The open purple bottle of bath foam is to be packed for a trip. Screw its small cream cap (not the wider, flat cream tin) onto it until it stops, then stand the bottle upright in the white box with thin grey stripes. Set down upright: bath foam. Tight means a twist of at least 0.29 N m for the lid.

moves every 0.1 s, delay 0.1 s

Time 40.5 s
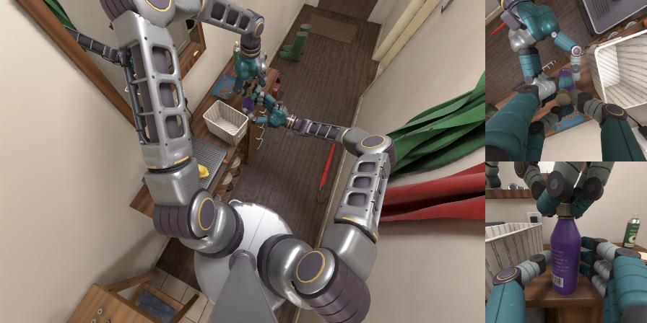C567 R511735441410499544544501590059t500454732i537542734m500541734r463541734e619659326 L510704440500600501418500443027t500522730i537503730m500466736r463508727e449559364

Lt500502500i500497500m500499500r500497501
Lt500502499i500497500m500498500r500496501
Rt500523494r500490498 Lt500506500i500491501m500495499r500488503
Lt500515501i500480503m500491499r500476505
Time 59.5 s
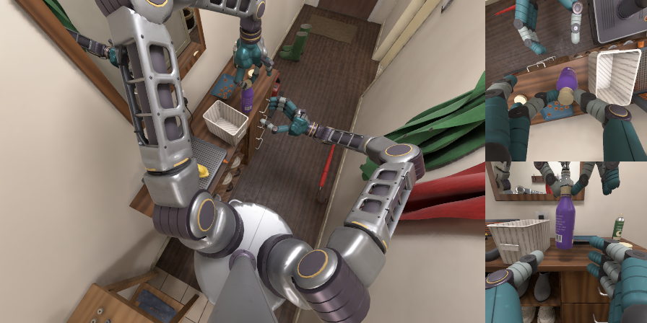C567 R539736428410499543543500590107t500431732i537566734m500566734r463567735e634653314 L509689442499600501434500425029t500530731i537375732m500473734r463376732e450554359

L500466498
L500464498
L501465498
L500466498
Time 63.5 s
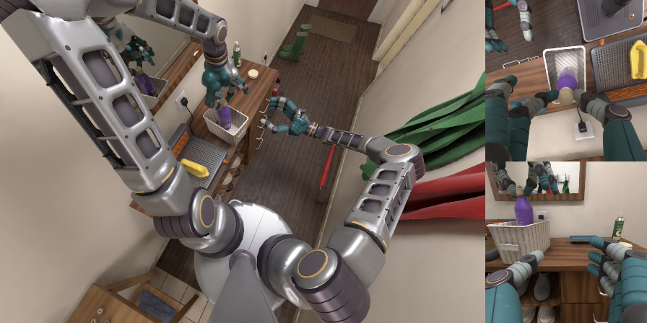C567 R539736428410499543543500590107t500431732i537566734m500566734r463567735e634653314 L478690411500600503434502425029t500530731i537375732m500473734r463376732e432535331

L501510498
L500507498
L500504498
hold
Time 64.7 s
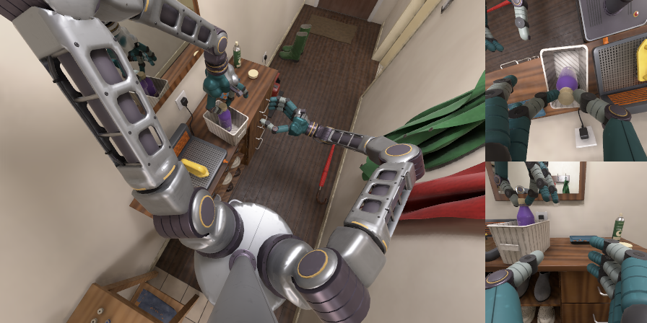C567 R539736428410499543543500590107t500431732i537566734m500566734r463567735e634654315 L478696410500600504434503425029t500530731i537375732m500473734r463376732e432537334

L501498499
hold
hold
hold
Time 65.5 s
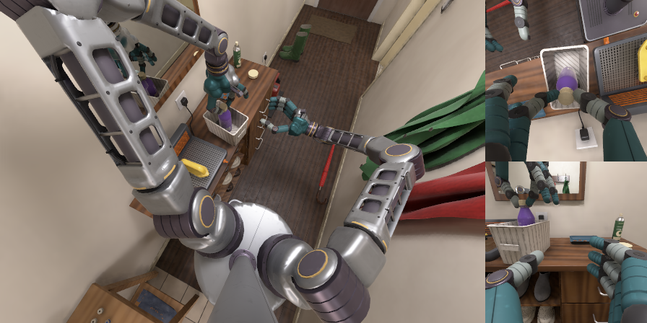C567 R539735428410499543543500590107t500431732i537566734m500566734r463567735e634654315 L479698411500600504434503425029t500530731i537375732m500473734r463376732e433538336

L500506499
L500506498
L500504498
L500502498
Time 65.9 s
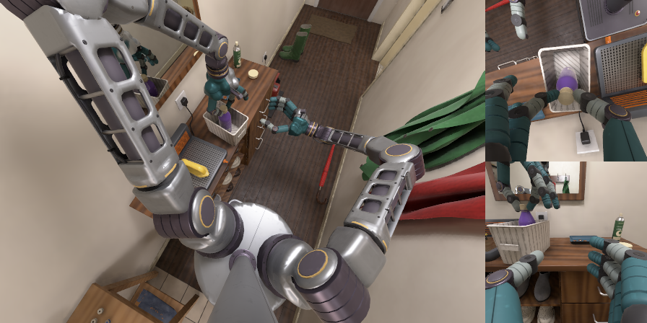C567 R539735428410499543543500590107t500431732i537566734m500566734r463567735e634654314 L478702411500600503434503425029t500530731i537375732m500473734r463376732e433539338

L501501498
L501501498
L501501498
L500500499
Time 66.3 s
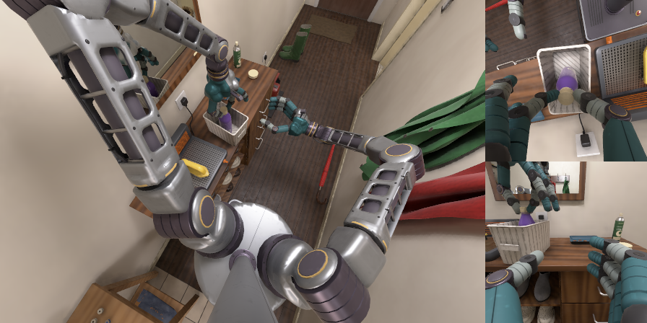C567 R539735428410499543543500590107t500431732i537566734m500566734r463567735e634654315 L478704411500600504434503425029t500530731i537375732m500473734r463376732e433540339

hold
hold
hold
L500499498t500489496m500518493
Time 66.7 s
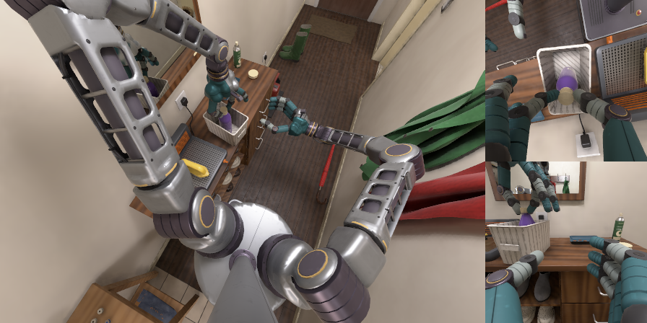C567 R539735428410499543543500590107t500431732i537566734m500566734r463567735e634654315 L478704411500600504434503425029t500530731i537375732m500473734r463376732e433540340

Lt500501500m500501500
Lm500499500
Lt500501500m500499500
Lt500501500m500499500
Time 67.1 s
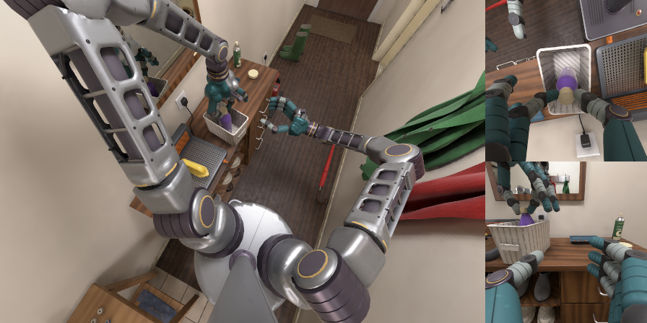C567 R539735428410499543543500590107t500431732i537566734m500566734r463567735e634654315 L478704411500600504434503425032t500532732i537375732m500471734r463376732e433540340

Lt500502500m500498500
Lt500509500i500484491m500491500r500483492
Lt500517500i500475486m500485500r500478488
Lt500518500i500474485m500482500r500478487
Lt500518500i500478484m500482500r500480486
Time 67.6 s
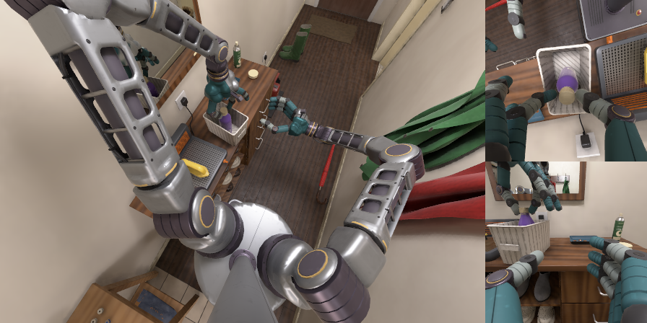C567 R539735428410499543543500590107t500431732i537566734m500566734r463567735e634654315 L478704411500600504434503425050t500540732i537361725m500462734r463362726e433540340

Lt500517500i500486489m500483500r500482486
Lt500516500i500494494m500484500r500487490
Li500494494r500493494
Li500494494
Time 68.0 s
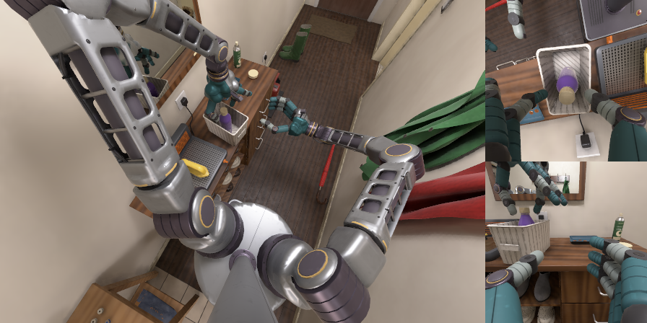C567 R539735428410499543543500590107t500431732i537566734m500566734r463567735e634654315 L478704411500600504434503425092t500561732i537343713m500441735r463339709e433540339

Li500496497r500499499
Li500496497
Li500495496
Li500494494
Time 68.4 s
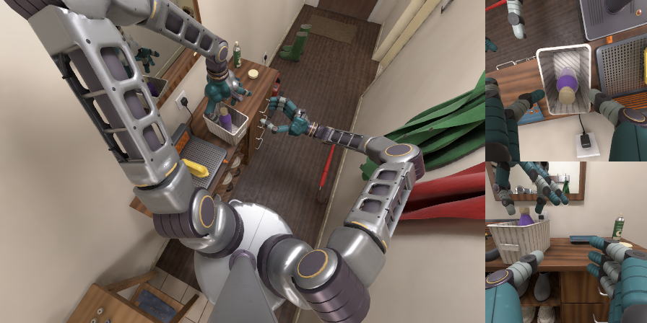C567 R539735428410499543543500590107t500431732i537566734m500566734r463567735e634654315 L478704411500600504434503425103t500567732i537343713m500435734r463336707e433540340

Li500495495
Li500495495
L501497499i500496496
L501494499
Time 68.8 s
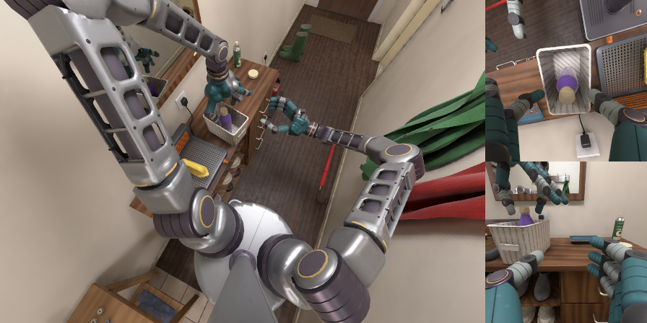C567 R539735428410499543543500590107t500431732i537566734m500566734r463567735e634654315 L478704411500600504434503425103t500567732i537342712m500435734r463336707e433540340

L501488499
L500482498i500496496
L500477498i500496496
L500474499i500496496
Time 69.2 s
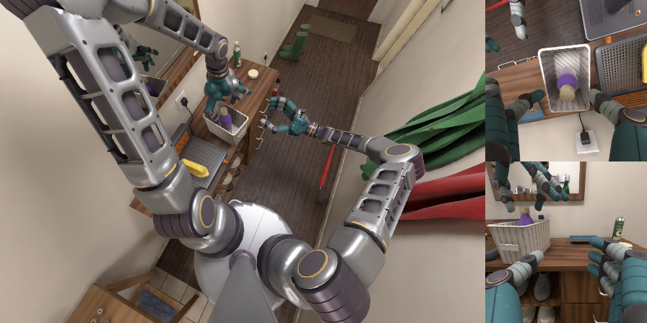C567 R539736428410499543543500590107t500431732i537566734m500566734r463567735e634654314 L478700411500600504434503425103t500567732i537344714m500435734r463336707e433538337

L500470499i500496497
L501468499i500495496
L501466498
L501464497i500494494
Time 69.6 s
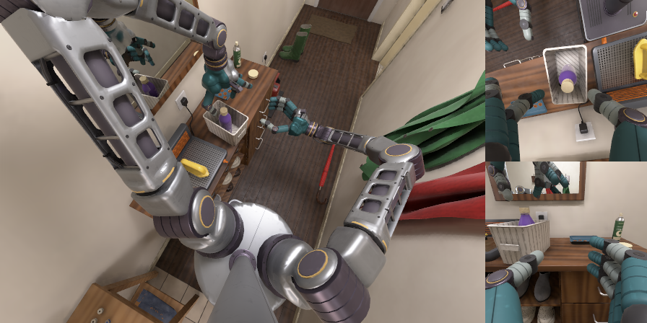C567 R539735428410499543543500590107t500431732i537566734m500566734r463567735e634654315 L478689411500600505434504425103t500567732i537344714m500435734r463336707e432534330

L501463497i500494494
L502464497i500494494
L503466498i500496496
L503468498
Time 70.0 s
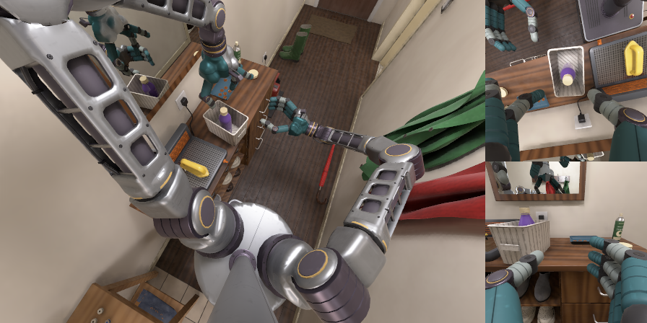C567 R539735428410499543543500590107t500431732i537566734m500566734r463567735e634654315 L479674410500600505434504425103t500567732i537343713m500435734r463336707e431530322

L503472498
L503476498i500492492
L503481498
L502487498i500491492
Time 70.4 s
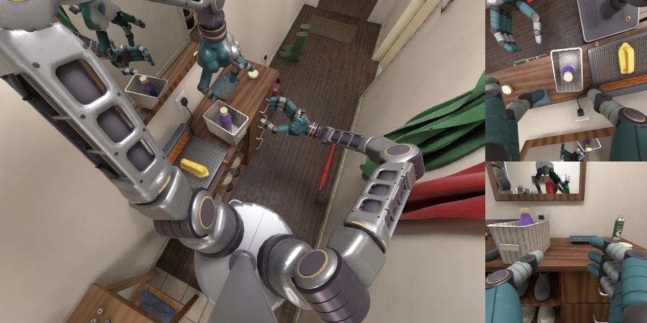C567 R539735428410499543543500590107t500431732i537566734m500566734r463567735e634654315 L480663410500600504434504425103t500567732i537345714m500435734r463336707e431528317

L501492498
Li500496497
Li500494494
hold
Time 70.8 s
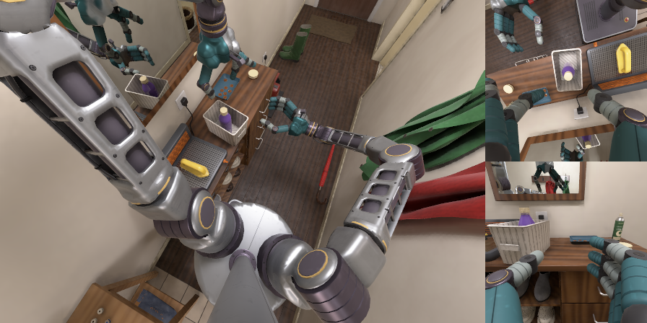C567 R539735428410499543543500590107t500431732i537566734m500566734r463567735e634654315 L480659410500600504434503425103t500567732i537341711m500435734r463336707e431528316

Li500496497
hold
hold
hold
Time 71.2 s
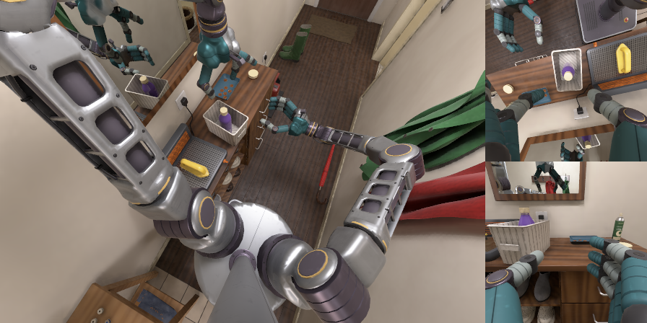C567 R539735428410499543543500590107t500431732i537566734m500566734r463567735e634654315 L480659410500600504434503425103t500567732i537336706m500435734r463336707e431528316

hold
hold
hold
hold
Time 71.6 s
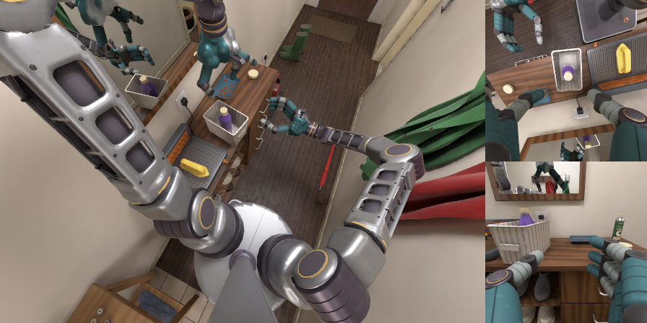C567 R539735428410499543543500590107t500431732i537566734m500566734r463567735e634654315 L480659410500600504434503425103t500567732i537336706m500435734r463336707e431528316

hold
hold
hold
hold
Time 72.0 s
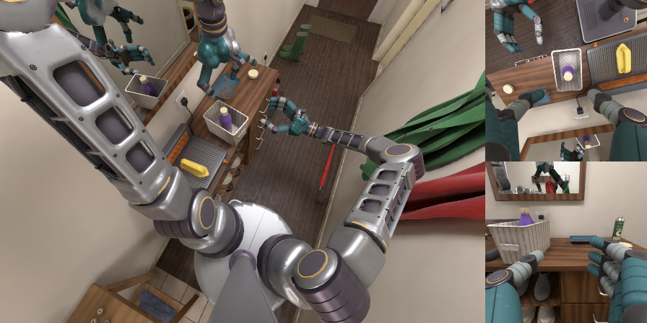C567 R539735428410499543543500590107t500431732i537566734m500566734r463567735e634654315 L480659410500600504434503425103t500567732i537336706m500435734r463336707e431528316

hold
hold
hold
hold
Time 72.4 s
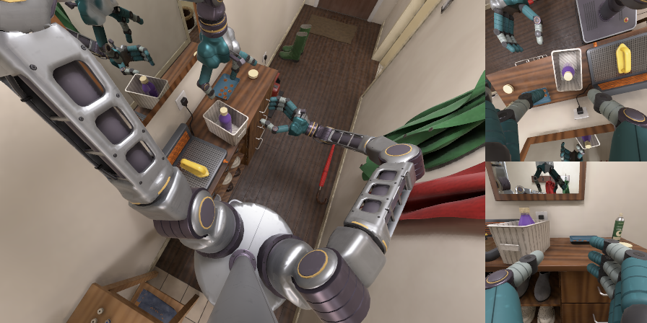C567 R539735428410499543543500590107t500431732i537566734m500566734r463567735e634654315 L480659410500600504434503425103t500567732i537336706m500435734r463336707e431528316

hold
hold
hold
hold
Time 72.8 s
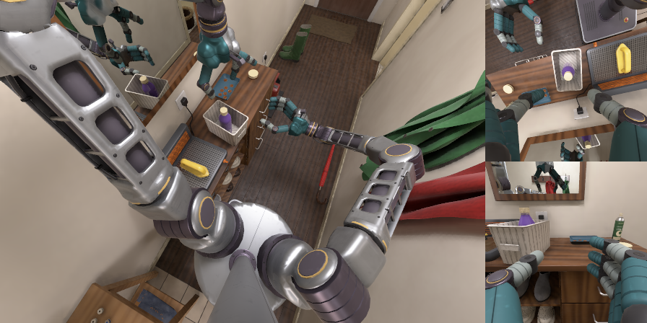C567 R539735428410499543543500590107t500431732i537566734m500566734r463567735e634654315 L480659410500600504434503425103t500567732i537336706m500435734r463336707e431528316

done
